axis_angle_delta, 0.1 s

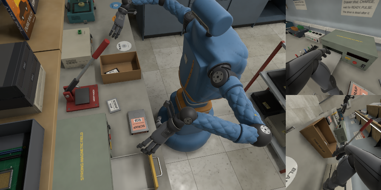R 577 -363 172, 53 -4 -85, 19 98 7, 82, tips 16 -3 124, 28 96 125, 6 96 125, -17 96 121. L 502 435 201, 33 -47 -82, -68 -72 14, 96, tips 17 37 106, 32 -129 106, 6 -131 107, -21 -131 104. Camera 609 775 1032, -12 -55 -83, -98 19 1

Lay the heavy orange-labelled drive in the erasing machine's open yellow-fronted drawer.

right position: 0.0 0.0 0.0; gripper: 8.2; index: 0.0 0.0 0.0; middle: 0.0 0.0 0.0; ring: 0.0 0.0 0.0
left position: 1.1 -4.4 -4.3; rotation: 0.17 -0.06 -0.98 15.6; thumb: 0.0 0.0 0.0; index: 0.0 0.0 0.0; middle: 0.0 0.0 0.0; ring: 0.0 0.0 0.0
